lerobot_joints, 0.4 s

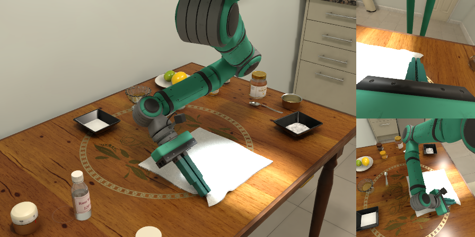R joints -107 -63 36 141 82 -91 82, 32 25 19, -78 -2 -63, -3 100 0, 4. Camera -520 709 738, 60 -63 -49, -73 -69 0
{"j1.pos": -107.4, "j2.pos": -62.8, "j3.pos": 36.0, "j4.pos": 141.2, "j5.pos": 82.2, "j6.pos": -91.0, "j7.pos": 81.9, "grip.pos": 3}

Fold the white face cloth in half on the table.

{"j1.pos": -105.7, "j2.pos": -65.4, "j3.pos": 37.5, "j4.pos": 142.4, "j5.pos": 86.3, "j6.pos": -92.0, "j7.pos": 78.8, "grip.pos": 0}
